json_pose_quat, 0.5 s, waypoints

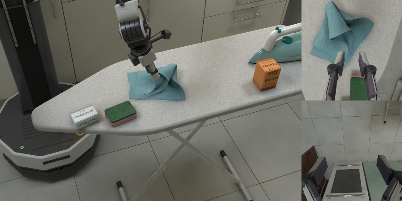R 679 -248 1124, 0 0 -100, 0 100 0, 96. L 626 400 1003, -9 31 -95, 98 17 -4, 30. Camera 1565 68 1917, -65 22 -73, 33 94 0
{"right": {"position": [0.679, -0.248, 1.124], "rotation": [0.001, 0.000, -1.000, 0.000], "gripper": 0.096}, "left": {"position": [0.626, 0.400, 1.003], "rotation": [0.137, -0.638, -0.752, -0.089], "gripper": 0.030}}

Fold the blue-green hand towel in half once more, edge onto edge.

{"right": {"position": [0.680, -0.248, 1.124]}, "left": {"position": [0.618, 0.402, 1.011], "rotation": [0.060, -0.404, -0.912, -0.036]}}
